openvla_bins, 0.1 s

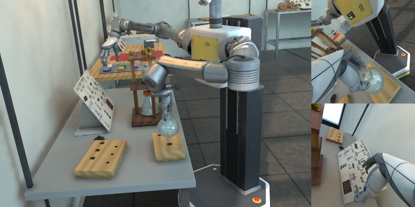R -268 -256 1903, 7 93 35, -64 31 -70, 89, tips 10 -1 133, 26 104 135, 7 104 135, -11 44 71. L 52 49 1369, 7 93 35, -23 36 -90, 39, tips 14 -22 134, 26 -77 136, 7 -78 135, -10 -44 63. Base. Camera 727, -7 -93 -35

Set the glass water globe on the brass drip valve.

128 128 128 128 128 128 219 128 128 128 128 128 128 128 128 128 128 128 128 128 128 128 128 128 128 61 128 128 128 128 128 128 128 128 128 128 128 128 128 128 128
